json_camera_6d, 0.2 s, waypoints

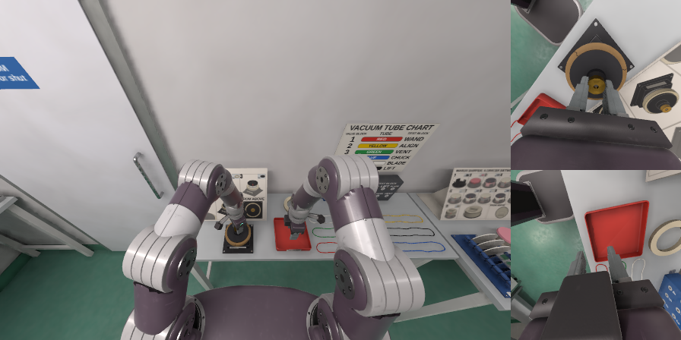R 161 269 740, 0 73 69, -1 -69 73, 42. L -83 273 804, 0 72 69, -57 -57 60, 29. Base. Camera 1713, 0 -73 -69
{"right": {"position": [0.161, 0.269, 0.740], "rotation": [-1.000, 0.006, -0.004, -0.007, -0.687, 0.726], "gripper": 0.042}, "left": {"position": [-0.083, 0.273, 0.804], "rotation": [-0.824, 0.393, -0.407, -0.566, -0.568, 0.598], "gripper": 0.029}, "base": [0.000, 0.000, 0.000]}

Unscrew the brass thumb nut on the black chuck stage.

{"right": {"position": [0.160, 0.269, 0.739], "rotation": [-1.000, 0.006, -0.003, -0.007, -0.688, 0.726], "gripper": 0.042}, "left": {"position": [-0.085, 0.275, 0.802], "rotation": [-0.458, 0.612, -0.645, -0.889, -0.313, 0.334], "gripper": 0.001}, "base": [0.000, 0.000, 0.000]}
